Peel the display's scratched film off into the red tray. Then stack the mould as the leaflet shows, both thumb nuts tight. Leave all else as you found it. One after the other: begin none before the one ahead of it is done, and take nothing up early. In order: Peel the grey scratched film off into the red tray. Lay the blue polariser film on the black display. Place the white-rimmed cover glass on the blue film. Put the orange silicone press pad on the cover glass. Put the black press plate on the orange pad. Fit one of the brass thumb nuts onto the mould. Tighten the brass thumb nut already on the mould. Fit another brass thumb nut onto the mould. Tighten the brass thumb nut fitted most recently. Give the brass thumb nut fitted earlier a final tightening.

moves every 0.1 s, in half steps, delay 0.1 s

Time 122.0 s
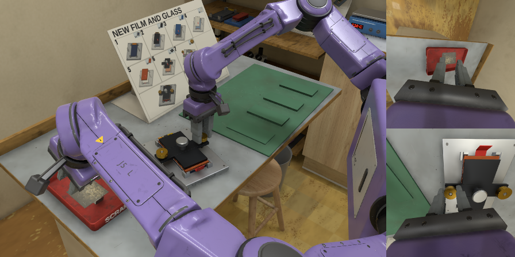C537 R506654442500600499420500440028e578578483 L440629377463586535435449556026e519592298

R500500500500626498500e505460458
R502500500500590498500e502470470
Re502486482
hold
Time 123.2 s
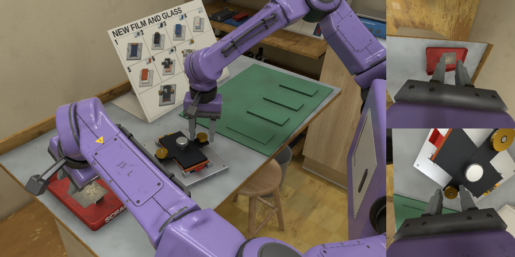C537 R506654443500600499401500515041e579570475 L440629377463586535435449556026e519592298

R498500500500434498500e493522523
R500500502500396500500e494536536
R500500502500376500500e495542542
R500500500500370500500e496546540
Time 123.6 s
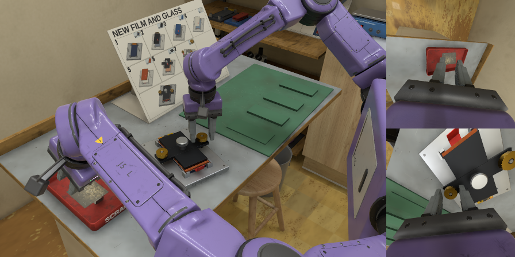C537 R506654443501600499403501475041e578573478 L440629377463586535435449556026e519592298

R500498500500368500500e494546536
R500500500500368500500e495546534
R500500500500368500500e494544529
R500500500500366500500e495544525
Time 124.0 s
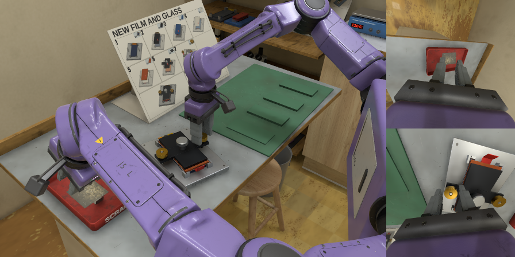C537 R506654442501600500450501414041e577581485 L440629377463586535435449556026e519592298

R500500500500366500500e493544523
R500500500500368500500e493544521
R500500500500368500500e494542519
R500500500500368500500e495542515
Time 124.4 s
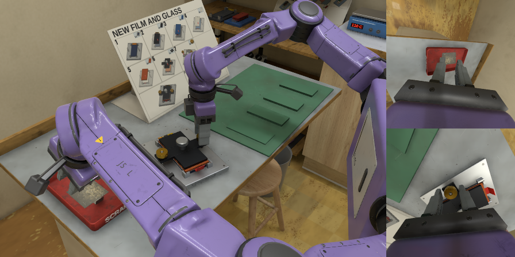C537 R507654442500600501527500404041e576589489 L440629377463586535435449556026e519592298

R500500500500368500500e493542513
R500500500500368500500e494542511
R500500500500368500500e494542511
R500500500500366500500e492542509
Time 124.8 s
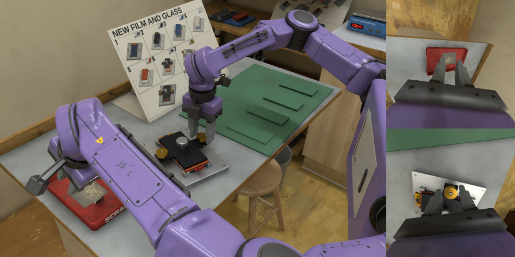C537 R508654442500600500588500452041e575596492 L440629377463586535435449556026e519592298

R500500500500366500500e492542507
R500500500500368500500e493542505
R500500498500368500500e493542505
R500500498500368500500e493540503
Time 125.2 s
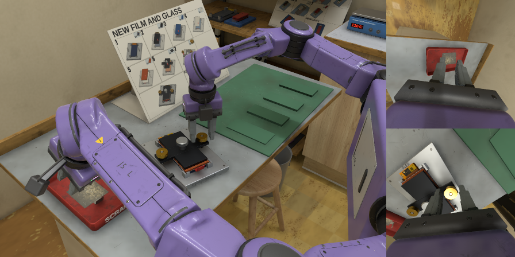C537 R508654443500600500596500529041e574603493 L440629377463586535435449556026e519592298

R500502500500368500500e492540500
R500502500500368500500e496542501
R500500500500366500500e494542499
R500500500500366500500e493542496
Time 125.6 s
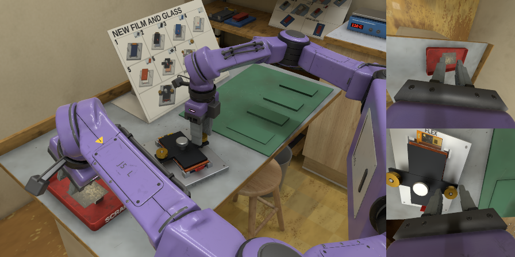C537 R508654443500600500546500589041e573610493 L440629377463586535435449556026e519592298

R500500500500366500500e493544496
R500500500500392500500
R500502500500434500500
hold
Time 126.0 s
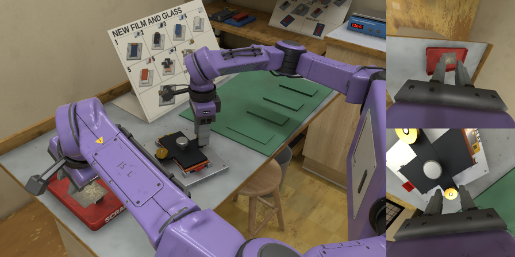C537 R507654444500600500476500597041e571618492 L440629377463586535435449556026e519593298

hold
hold
hold
R500498500500500500476
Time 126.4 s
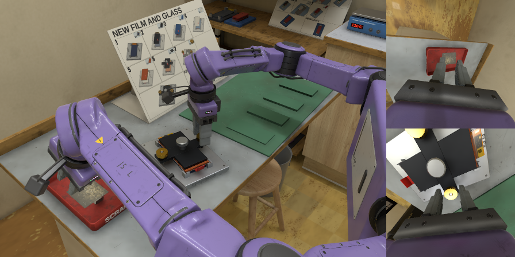C537 R507655444500600500469500595041e571619492 L440629377463586535435449556026e519593298

hold
hold
hold
R500498500500524500500
R500498500500566500500e505482505
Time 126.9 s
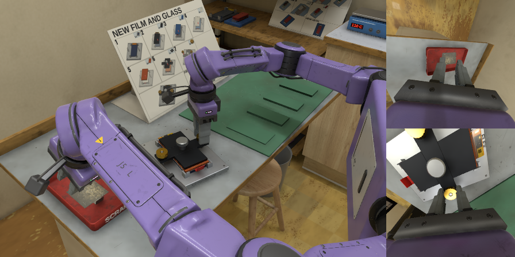C537 R507655444500600500469500595029e571619492 L440629377463586535435449556026e519593298

R500498500500604500500e507468506
R502498500500626500500e509462506
R502498500500632500500e507458504
R502498500500632500500e509458504
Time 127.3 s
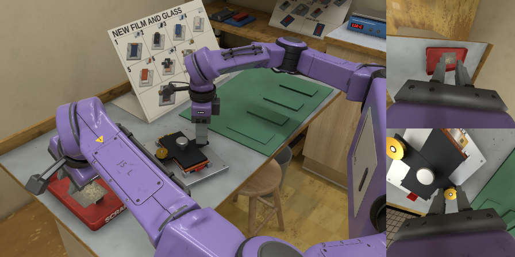C537 R507655444500600500519500598029e572614493 L440629377463586535435449556026e519592298

R500498500500632500500e508456502
R500498500500632500500e506456499
R500498500500634500500e507458497
R500500500500634500500e507458495
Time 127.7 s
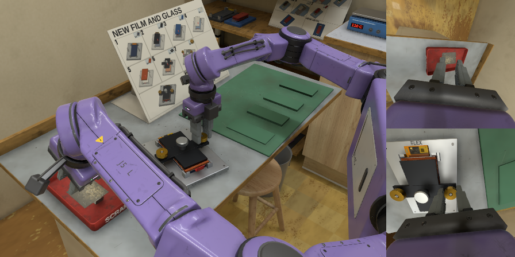C537 R508655443500600500583500555029e573607493 L440629377463586535435449556026e519592298

R500500500500634500500e506458493
R500500500500632500500e506458491
R500500500500632500500e504458491
R498500500500632500500e504458489
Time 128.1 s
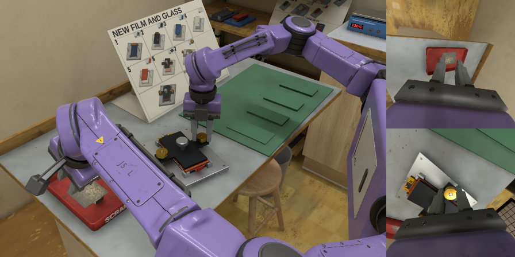C537 R508655442500600500598500479029e575600493 L440629377463586535435449556026e519592298

R498500500500634498500e505458487
R498500500500634498500e505458485
R498500500500634500500e506458483
R498500500500632500500e506458483
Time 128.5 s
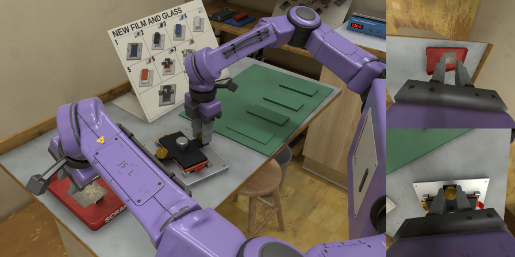C537 R507655442500600500553500415029e576592490 L440629377463586535435449556026e519592298

R498498502500632500500e507456479
R498498502502632500500e505456477
R498498502502634500500e505456475
R498500502502634500500e506454471
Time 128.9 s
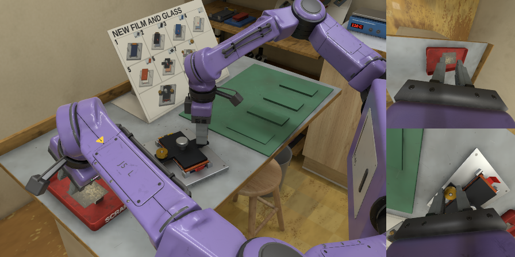C537 R506655442501600500477500403029e577585487 L440629377463586535435449556026e519592298

R498500502500634500500e505454466
R498500502500632500500e506454464
R498500502502632500500e506454462
R500498502502632500500e505454458
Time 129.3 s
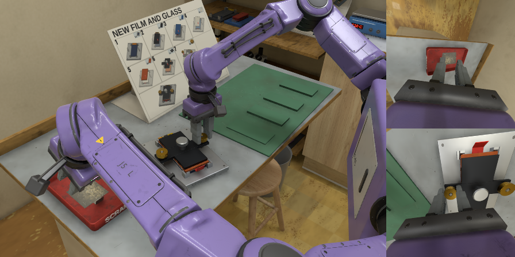C537 R506655442501600499414500449029e578577482 L440629377463586535435449556026e519592298

R500498502502610500500e504464462
R500498502500568500500e503478476
hold
hold
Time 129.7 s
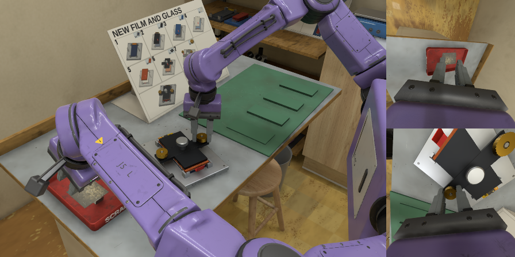C537 R506655443500600499401500512029e579571476 L440629377463586535435449556026e519592298

hold
hold
hold
hold
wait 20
